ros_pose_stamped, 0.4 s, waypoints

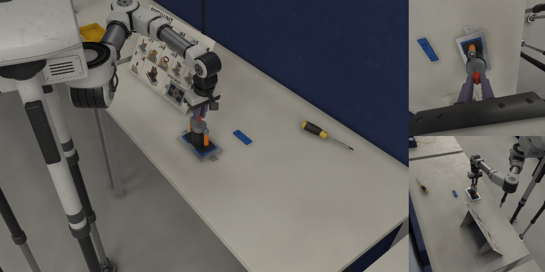R 563 50 138, -6 20 -98, -96 -28 0, 17. Base. Camera 231 -965 988, 24 71 -66, 95 -33 0
pose: {position: {x: 0.5629, y: 0.0501, z: 0.1376}, orientation: {x: -0.794, y: 0.598, z: 0.082, w: 0.062}}
gripper: {position: 0.0168}
base: {forward: 0.0000, left: 0.0000, turn_left: 0.000}

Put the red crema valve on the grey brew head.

pose: {position: {x: 0.5631, y: 0.0508, z: 0.1333}, orientation: {x: -0.795, y: 0.598, z: 0.082, w: 0.062}}
gripper: {position: 0.0000}
base: {forward: 0.0001, left: 0.0000, turn_left: 0.000}
